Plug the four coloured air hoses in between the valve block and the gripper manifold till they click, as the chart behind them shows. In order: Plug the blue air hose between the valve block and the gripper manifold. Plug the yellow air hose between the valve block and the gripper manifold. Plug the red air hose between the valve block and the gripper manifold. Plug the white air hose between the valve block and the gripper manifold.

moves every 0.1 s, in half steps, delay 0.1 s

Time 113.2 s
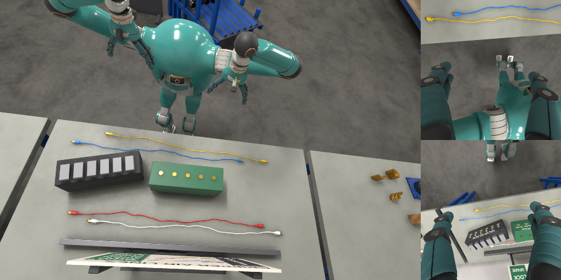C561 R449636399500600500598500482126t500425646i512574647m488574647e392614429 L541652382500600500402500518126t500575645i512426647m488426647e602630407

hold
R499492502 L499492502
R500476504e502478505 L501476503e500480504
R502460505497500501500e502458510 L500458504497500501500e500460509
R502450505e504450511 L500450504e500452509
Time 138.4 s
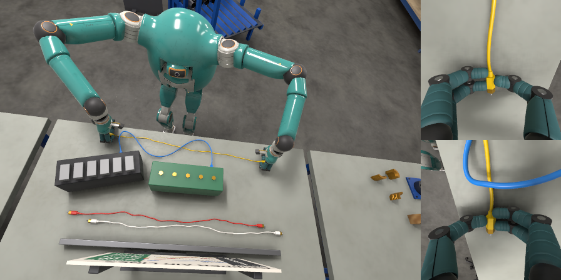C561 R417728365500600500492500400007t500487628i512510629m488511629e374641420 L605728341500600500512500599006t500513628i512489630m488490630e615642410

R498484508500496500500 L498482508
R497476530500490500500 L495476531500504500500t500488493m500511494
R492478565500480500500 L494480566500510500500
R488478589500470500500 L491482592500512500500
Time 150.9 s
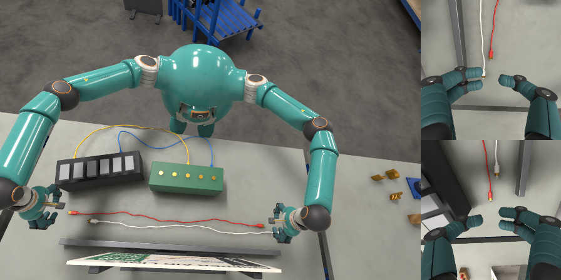C561 R402686275500600500494500400023t500479629i512520631m488520631e407635350 L591686266500600501505499600023t500521630i512480631m488480631e614630337

R501502498
hold
hold
hold
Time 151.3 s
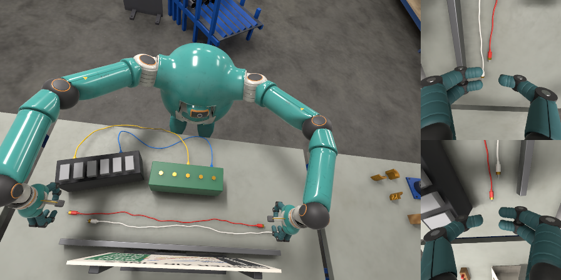C561 R401686276500600500494500400023t500479629i512520631m488520631e407635351 L591686266500600500505500600023t500521630i512480631m488480631e613630337

hold
hold
R500530500 L501528498
R500562500 L501560498
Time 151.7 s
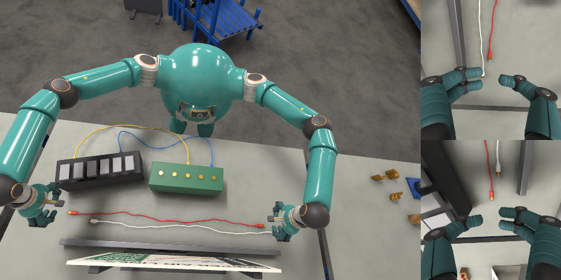C561 R401686276500600500494500400023t500479629i512520631m488520631e407635351 L591686266500600500505500600023t500521630i512480631m488480631e614630337

R501588498 L503588499
R502598496 L501602498500502500500
R499606497e492538494 L503608499e506540492
R499604497e497538492 L501604498e501536489
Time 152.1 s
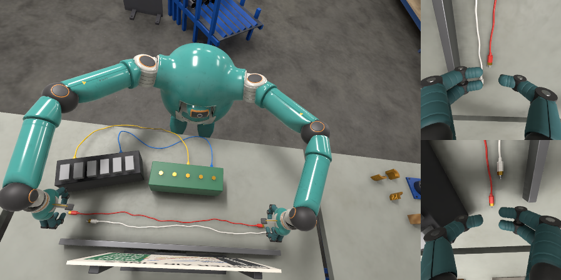C561 R401704276500600500494500400023t500479629i512520631m488520631e404642351 L591703266500600501505499600023t500520630i512480631m488480631e616638336

R499586497e500534491 L501584498e498532490
R499566497 L501568498
R501544498 L499548497
R502536501 L498538499
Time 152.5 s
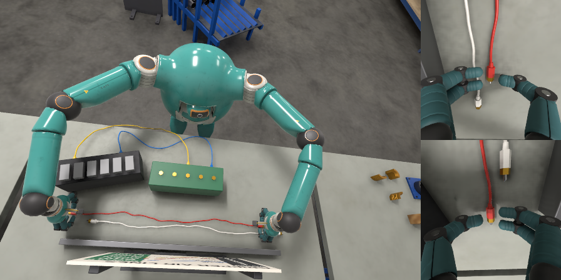C561 R401723275500600500494500400023t500479629i512520631m488520631e404649349 L591722266500600501506499600023t500520630i512480631m488480630e615645333

R500520500 L498520499
hold
Lm500500501
hold
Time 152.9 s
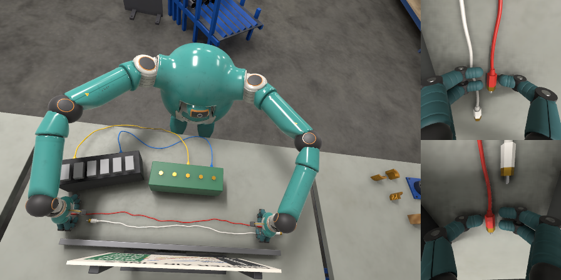C561 R401727276500600500494500400023t500479629i512520630m488519631e404652348 L591727265500600500505500600023t500520630i512480631m488481630e615648333

hold
hold
Lm500500502
hold
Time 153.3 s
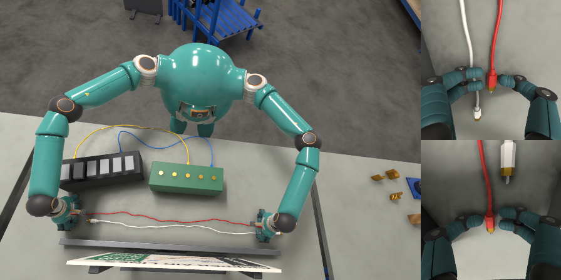C561 R401727276500600500494500400023t500479629i512520630m488519631e404652348 L591727265500600500505500600023t500520630i512481631m488481630e615648333

L497504501
L495504502m500499502
L492504503
hold
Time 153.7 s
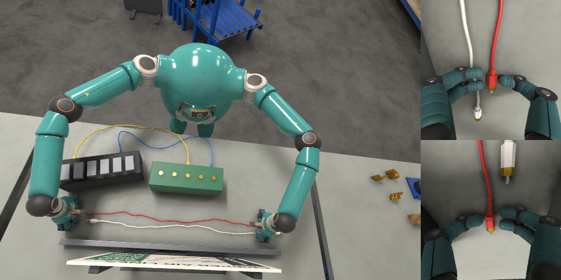C561 R401727276500600500494500400023t500479629i512520630m488519631e404652348 L591727265500600500505500600023t500520630i512481631m488481631e615648333

hold
hold
hold
Lm500498501
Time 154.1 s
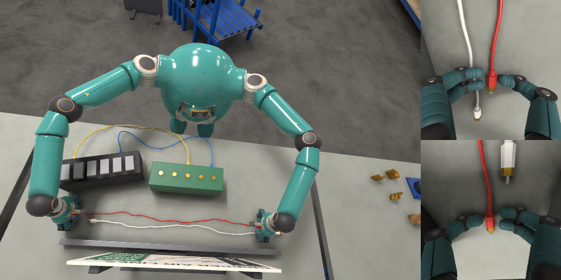C561 R401727276500600500494500400023t500479629i512520630m488519631e404652348 L591727265500600500505500600023t500520630i512481631m488481631e615648333

Rt500505500i500495500m500495500 Lt500495500i500505500m500505501
R500502500 Lm500505500
R500504500i500495500m500495500 Li500505500m500505500
Rt500503500i500495500m500495500 Lt500496500i500505500m500506500
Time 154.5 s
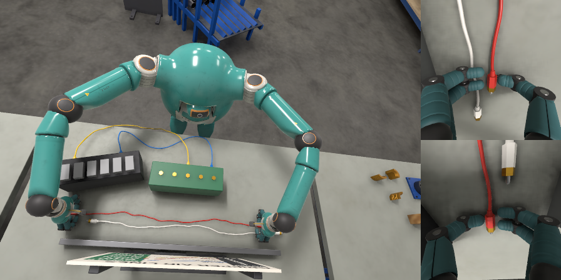C561 R401728275500600500494500400015t500483629i512516630m488516631e404652348 L590727265500600499505501600016t500516630i512484631m488483631e615648333

Ri500495500m500495500 Li500505500
Rt500500501i500495500m500498500 Lt500497500i500505500m500503500
Rt500499500i500499500 Lt500502499i500505500m500500499
Rt500507496i500495497m500494497 Lt500497497i500504498m500505498
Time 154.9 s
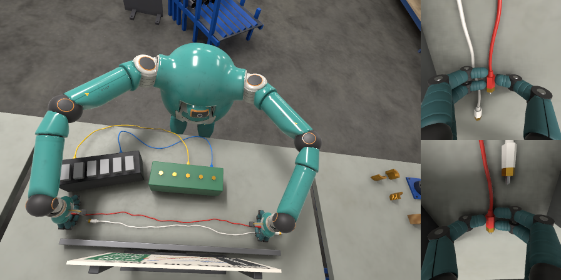C561 R401727275500600500494500400011t500484630i512512631m488513631e404652348 L590727265500600499505501600011t500514630i512488631m488485632e615648333

Rt500514491i500490493m500489493 Lt500489492i500509494m500511494
Rt500518488i500486491m500485491 Lt500482488i500513491m500516491
Rt500515490i500487493m500486493 Lt500482488i500514491m500516491
Rt500511494i500490495m500489495
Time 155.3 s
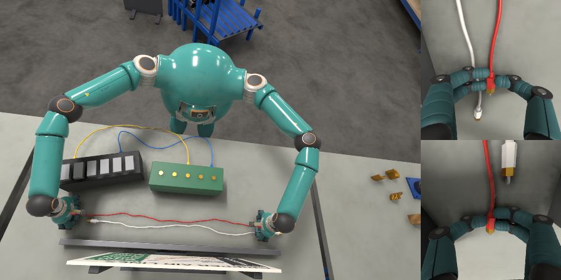C561 R401728275500600500494500400007t500487628i512511629m488512629e404652348 L590727265500600500506500600007t500512628i512490630m488487630e615648333

Lt500484490m500516492
hold
hold
R498486499500498500500 L499488502
R498466499 L497470501
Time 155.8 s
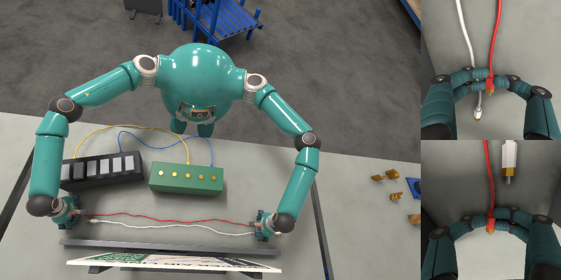C561 R401728276500600500494500400007t500487628i512511629m488512630e404652348 L590727265500600500506500600006t500511627i512490630m488486630e615648333

R499440497502492501500 L491444500t500485491i500514492
R500424500503486503500 L487426500499500497500t500488493i500511494m500513494e493460506
R503410503503482503500 L484410497500502496500t500489494e485456504
R504400506503480503500 L482400496501502494500e478454501
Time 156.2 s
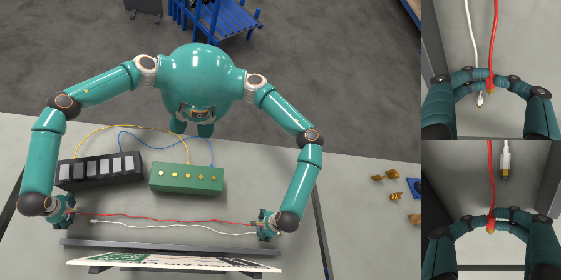C561 R401714276498600501502501400007t500487628i512511629m488512630e404645349 L588714265501600500506500600006t500512628i512490630m488487631e614640334

R505394504503480503500 L487396500500500491500
R504398506505480504500e518456499 L492396507500500491500
R506394507505480504500t500513493i500489495m500488494e525454498 L497394507499502493500
R506396511505480504500e521460503 L498400510500502491500
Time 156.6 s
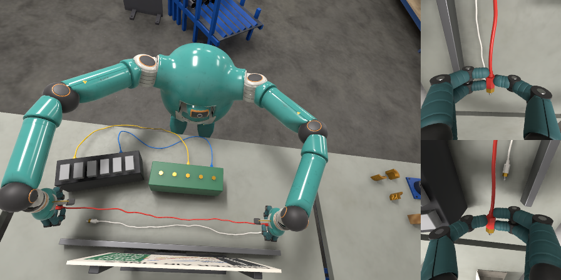C561 R402693277496600502515503401007t500487628i512511629m488512630e406637350 L586694265506600499506500600007t500512628i512490630m488487631e611632335

R503406528505480504500t500513492i500488494m500487493e506460516 L496410522502502492500t500487492i500512493
R498410543503480503500t500514491i500487493m500486493 L492408541499502493500t500488493i500511494
R495438568505480504500t500515490i500486492m500485492 L493438567500500491500t500487492i500512493
R493452587503478503500t500516490i500485492m500484492 L489454581500500491500t500486491i500513493m500515492
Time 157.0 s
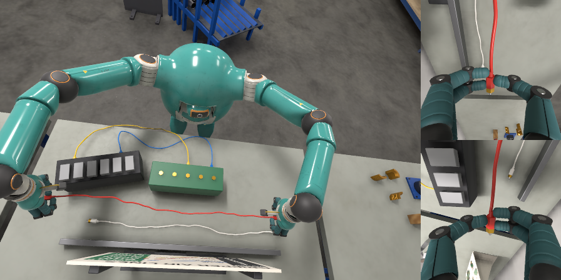C561 R402672282492600504530506405007t500487628i512511630m488512630e407628354 L585673271512599499508500600006t500512628i512490630m488487631e609623339

R492482600503478503500t500517489i500485491m500484491 L487482591502502492500t500487492i500512493m500514492e541474545
R492500604505480504500 L485496594502502492500t500486491i500513492m500515492e540478547
R493506607505480503500i500485491 L485502594501500494500t500484489i500515491m500516490e537484544
R494508609505480503500 L484504596501500494500t500483489m500517490
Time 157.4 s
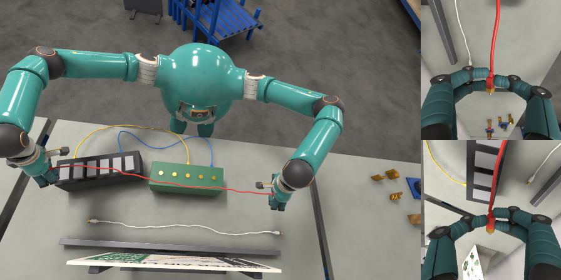C561 R400667306487599504547510412007t500487628i512510630m488511630e391627378 L582667293520598498509501600006t500512628i512490630m488487631e620616351

R492504609504480502500 L484502596502502492500
R491506606505480503500 L483504595503502493500
R493512602506474505500 L473508593504510495500
R493518596506468505500 L465516592505518498500e509490519
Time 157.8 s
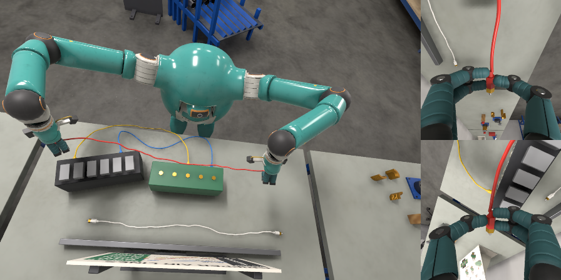C561 R399667327485599504558513420007t500487628i512510630m488511630e384631392 L579667311524597497511501599006t500512628i512490630m488487631e625615357

R496526571506466505500 L457524575506526501500
R499532546506466505500 L452530553507532503500
R503536517506470505500 L453534527509534504500
R505534498507472503500 L456534510510536502500
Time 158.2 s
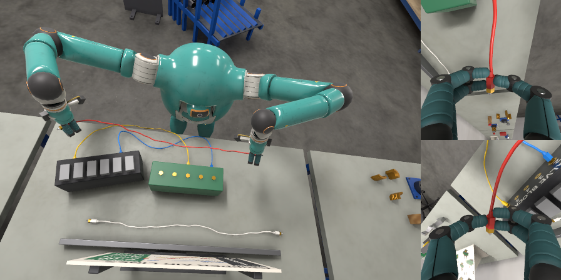C561 R398673344479598503576518437007t500487628i512510630m488511630e380638406 L570672328524597495529497596006t500512628i512490630m488487631e625613359

R502534490507472503500 L455534506510536502500t500484490m500516491
R502534492505472504500 L455532506509534504500t500488493i500511494m500513493
R503532493503474503500 L457530507507534503500e471500476
R503532493505474504500 L456530509507536503500e470500475
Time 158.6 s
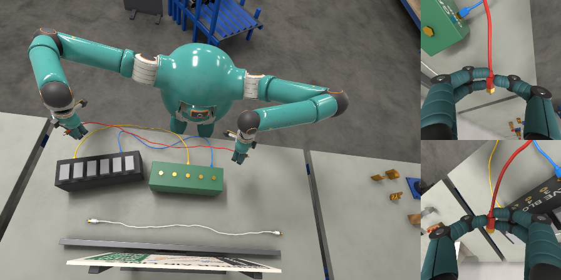C561 R398680342475597502587524456007t500487628i512510630m488511630e380639406 L560679329521598496554492584006t500512628i512490630m488487631e619614352

R503532493504472506500 L457532507507536503500e470504473
R504534491502472505500 L457532502507534503500
R503534493503472503500 L459532503507534503500
R502532492505472504500 L458532505507536503500
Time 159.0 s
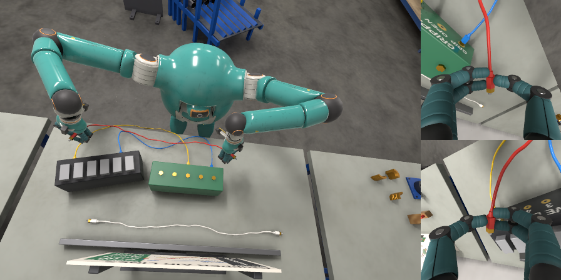C561 R399689340470595499593529478007t500487628i512510630m488511630e380639406 L549687331518598496577489563006t500512628i512490631m488487631e610615344

R502532492505474504500 L459532508507536503500
R503532493504474506500 L459532508507534503500
R503532495502472505500 L459532508507534503500
R503534495503472503500 L459532508507534503500e464512477
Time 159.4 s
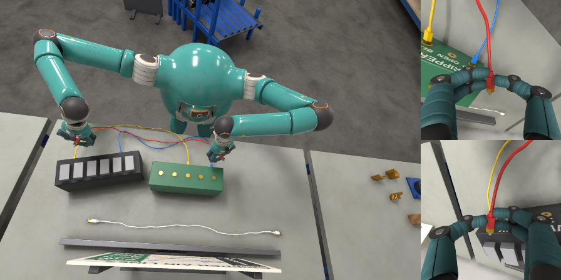C561 R400696339467594496594533499007t500487628i512510630m488511630e380639405 L540694332515599497591487540006t500512628i512490631m488487631e603619338

R503532495505472504500 L458530509507534503500
R503532493505472504500 L457530507505536503500
R503532493505474504500 L457532507506536505500
R503534495502476505500 L460534506507534503500
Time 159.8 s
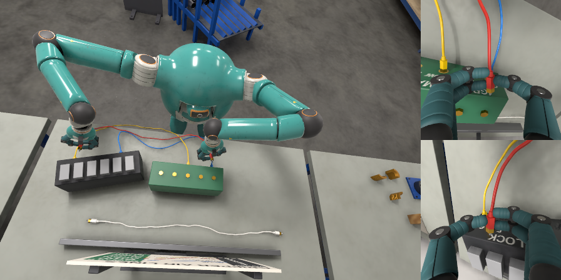C561 R400702337466594492592535517007t500487628i512510630m488511630e380640405 L532700334513599498598487517006t500512628i512490631m488487631e596621334

R502544496501484503500 L467544505505526503500
R501554498 L474554504504518502500
R501546498 L488554501502510501500e476526485
R500534500 L498544499
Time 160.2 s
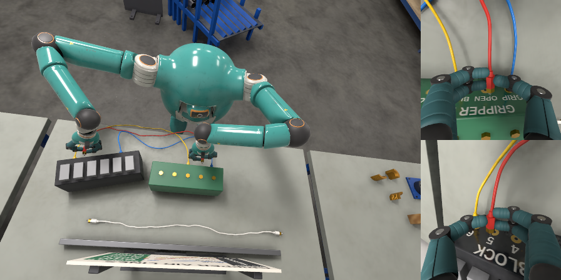C561 R400712336465593489588537529007t500487628i512510630m488511630e380640403 L524710335511599500599489496006t500512628i512490631m488487631e588628329

R500516500 L502524501499500502500t500487492i500512493
Li500511493
R500500500
hold
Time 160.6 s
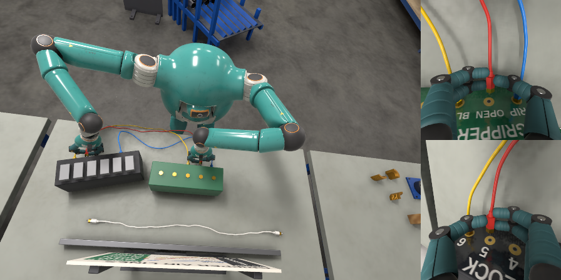C561 R400716336465593489588537529007t500487628i512510630m488511630e380640401 L524716335510599500599490494006t500512628i512490631m488487631e587631327

hold
hold
hold
hold
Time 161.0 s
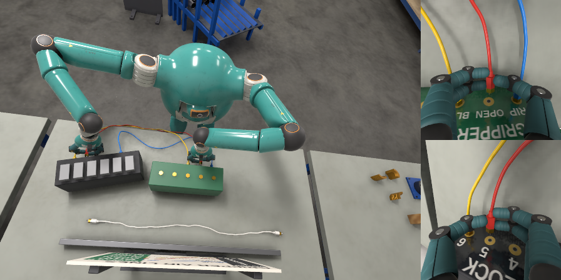C561 R400717336465593489588537529007t500487628i512510630m488511630e380640401 L524716335510599500599490494006t500512628i512490631m488487631e587631327

hold
hold
hold
hold
R502500492504500495500 L498502490501502507500
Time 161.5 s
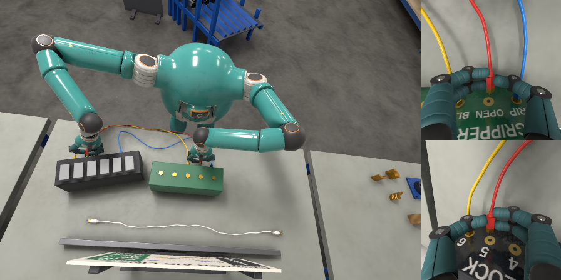C561 R400716336465593489588537529007t500487628i512510630m488511630e380640401 L524716335510599500599490494006t500512628i512490631m488487631e587631327

R504502482509500491500 L497502479502504514500
R506502478508502493500 L498502475502504514500
R505502480 L499502478502502510500
R504502482501500498500 L498502479
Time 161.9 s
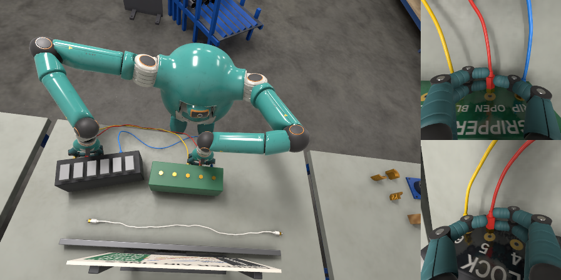C561 R401717333469595494590531529007t500487628i512510630m488511630e380640397 L523717331502600501600498492006t500512628i512490631m488487631e592633327

R504500482 L498500481501500503500
R506500478 L499500478499500502500t500486491i500513492m500514492
R505500476 L499500473t500484490i500514491m500516491
R504500478 L498500475t500483488i500516490m500517490
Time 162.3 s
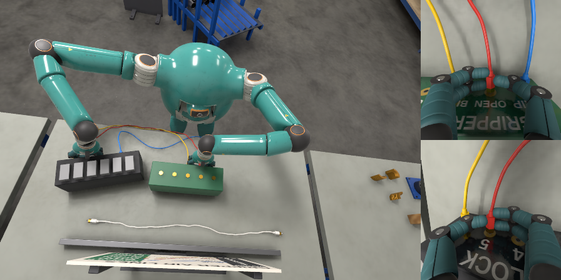C561 R402717330469595495591531529007t500487628i512510630m488511630e381639393 L523717328500600502600500492006t500512628i512490630m488487631e594635327

R503500484
R502500496 L500500491
R501500503 L501502498
R500500504 L500502500
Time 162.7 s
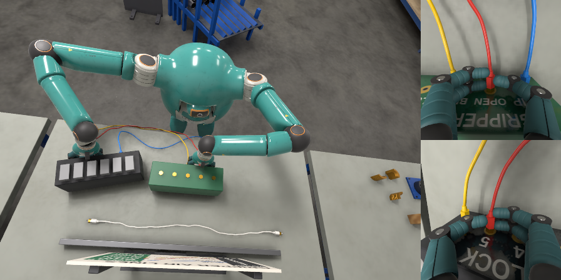C561 R402717330470595494590531530007t500487628i512510630m488511630e381639393 L523717328500600502600500492006t500512628i512490630m488487631e594635327

R500498504 L500500500
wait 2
R499500502 L500500500i500515491
R500500500t500512492i500490494m500489493 L497500501t500488492i500510494m500512493
Rt500502498i500500498m500498498 Lt500498498i500500498m500503497
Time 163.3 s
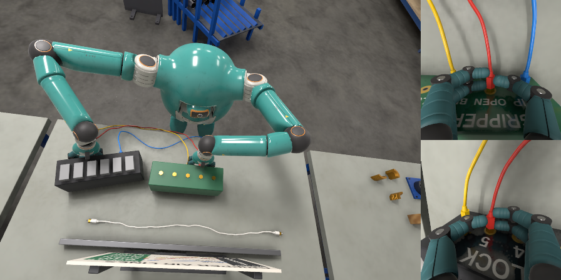C561 R402717330470595494590531530007t500487628i512510630m488511631e381639394 L523717328500600502600500492006t500512628i512490630m488487631e594634327

Rt500495501i500507500m500505500 Lt500506501i500493500m500496499
Rt500494501i500508500m500506500 Lt500507501i500492500m500495499
R499498502t500494502i500507501m500506500 L499498502t500507502i500492501m500495500
R503488503500502500500i500503501 L500488500t500504501i500496501
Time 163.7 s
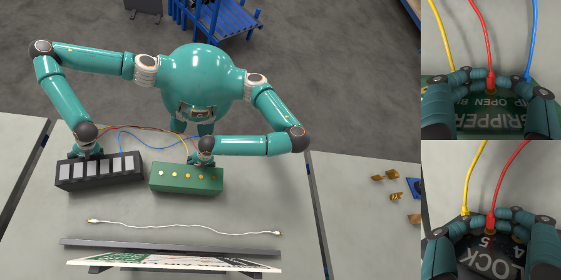C561 R402717330470595494590531530014t500483629i512515630m488515631e381639394 L523717328500600502600500492014t500516629i512486630m488485630e594634327

R506474507500504500500t500499500m500501500 L503476503500498500500t500501500m500499500
R505468518498514499500 L504466520500490500500t500499500e506472511
R504466530497524497500e496498529 L506456534500482500500e506462516
R501460536495532496500t500501500 L512442536500476500500
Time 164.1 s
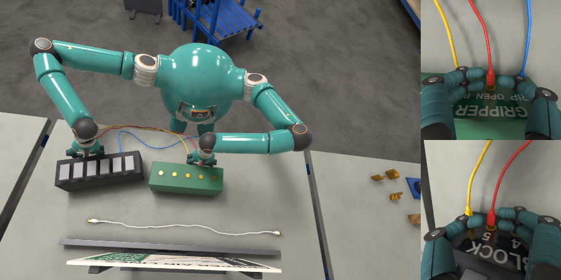C561 R403712332470595495592531525021t500480629i512518631m488518631e381638396 L523712330500600502600500495021t500520629i512482631m488482630e595631329

R500456533495536496500 L523434526501472498500
R506442511495536496500 L535430496500472500500
R510444493496536494500 L550442468500470500500
R510446474496536494500 L559452448501470498500
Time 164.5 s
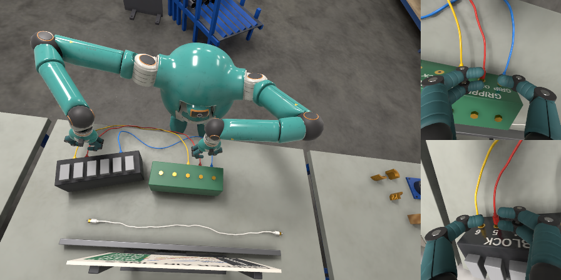C561 R403702338472596499596528499020t500481629i512518631m488518631e380638402 L528698335500600501599500515020t500519630i512482631m488482630e601623335

R507450461495536496500 L563458443501470498500e553492533
R508458453495536496500 L565468440500470500500e548498531
R512464446495536496500 L568476439500470500500e545504527
R513476442495536496500 L568486439501470498500
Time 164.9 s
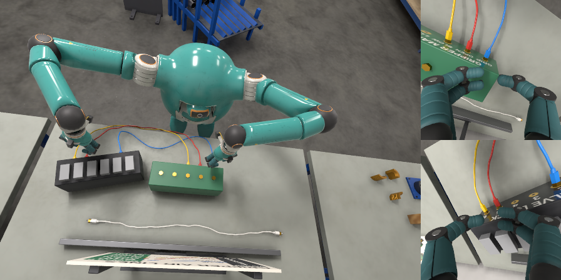C561 R406690329477597503592523468020t500481629i512518631m488518631e383635391 L544688321499600501592500540020t500519630i512482631m488482630e616622343

R514484440495536496500e522480446 L563492439499470497500
R512494440495536496500 L561498438498470499500
R513496438494534495500 L565498435498470499500
R515500439495534496500 L567502436498470499500
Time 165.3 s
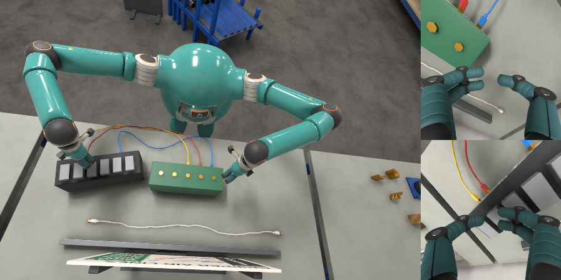C561 R409687316482598505581518443020t500481629i512518631m488518631e388632379 L558686307499600501580500560020t500519630i512482631m488482630e622625346

R516502437495536496500 L565508440498472499500e513508506
R516506437494536495500 L566510438500472500500e509506504
R514510440494536495500 L565508435498470499500
R516512441495536497500 L566512438499470497500
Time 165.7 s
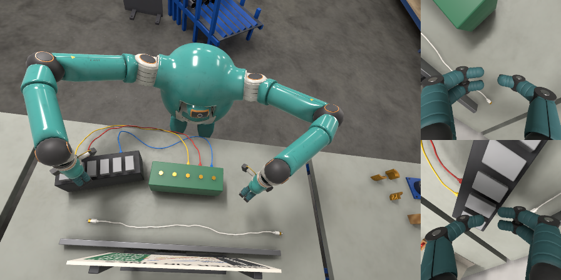C561 R412687304487599506565513425020t500481629i512518631m488518631e393631370 L571687295499600501567500574020t500519630i512482631m488482630e624627347

R517514439495536497500 L567514440499470497500
R516520441494534495500 L565520440498470499500
R513524442494534495500 L562526441498470499500
R512526444494536495500 L559532443498470499500
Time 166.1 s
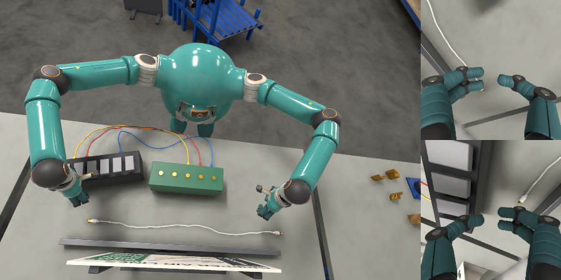C561 R416691291491599506543509410020t500481629i512518631m488518631e399633359 L586691282500600501547499588020t500519630i512482631m488482630e624631345

R512530444494536495500e534512460 L559534443498470499500e483516479
R512534446494536495500 L560534442498472499500
R511534448494536495500 L562534442498472499500
R512538450495534496500 L559538443500472500500
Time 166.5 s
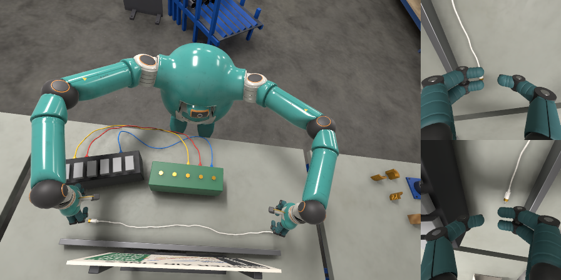C561 R418697278497600503516504401020t500481629i512518631m488518631e407637350 L599698269500600500526500596020t500519630i512482631m488482630e621635340

R512538455495532497500 L553538447498476499500
R507540470496520498500 L532538469498486499500
R501538487498508499500 L509532489
R499524497 L500518500
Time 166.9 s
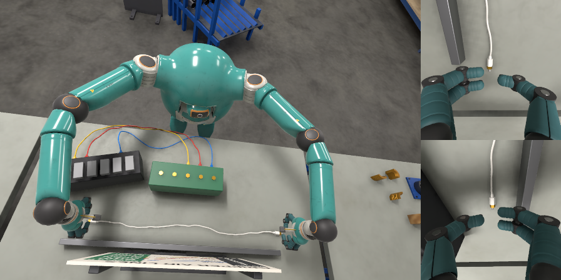C561 R421706269500600501494501400020t500481629i512518631m488518631e413643343 L610706259499600501510499600020t500519630i512482631m488482630e614644333

R500508500 L499506502
hold
hold
hold
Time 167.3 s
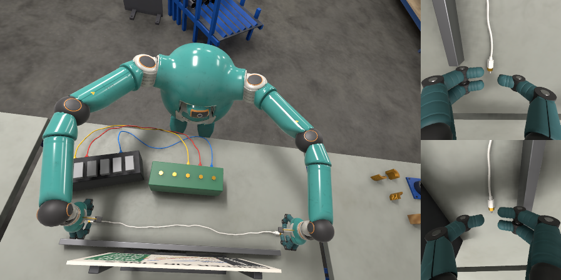C561 R421709269500600501493501400020t500481629i512518631m488518631e413645342 L610709259500600500510500600020t500519630i512482631m488482630e615645333

hold
R499518502t500498500i500501500m500502500 L500520500t500502500i500499500m500498501
R499540502500498500500 L498540499
R499556502 L498556499m500499500
R501556503e497516501 L500558500
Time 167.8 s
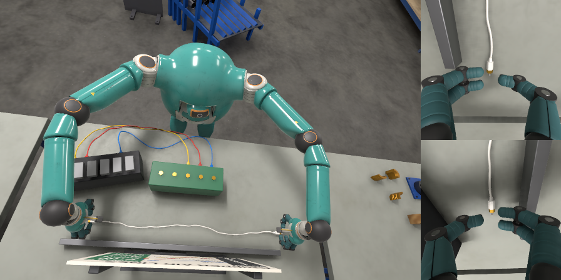C561 R421713269500600501494501400022t500480629i512519631m488519631e413647342 L610713259500600500510500600022t500520630i512481631m488481631e615647333

R501550503 L500550500
R499538502498500499500 L500538500
R497532501 L502532501
R498526499 L502524501e497506497
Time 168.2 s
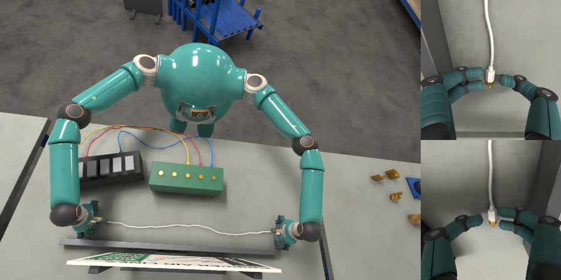C561 R421724269500600500494500400023t500479630i512519631m488520631e412651342 L610724259500600500510500600023t500521630i512481631m488481630e615652332

R501514498 L500514500
R500504500
L500502500
R500502500i500501500
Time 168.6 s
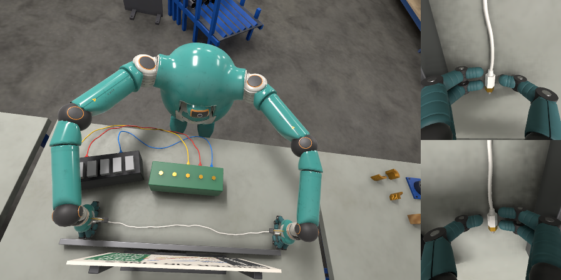C561 R421728269500600500494500400023t500479629i512519630m488520630e412652342 L610728259500600500510500600023t500521630i512481631m488481630e614653331

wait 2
R503502499 Li500499500
R504502500m500499500
R504502500 L500502500
hold
R503502499t500500501m500500501
Lm500499500
Rt500504501i500497501m500496501 Lt500496500i500504500m500504500
Rt500505500i500495500m500495500 Lt500495500i500505500m500505500
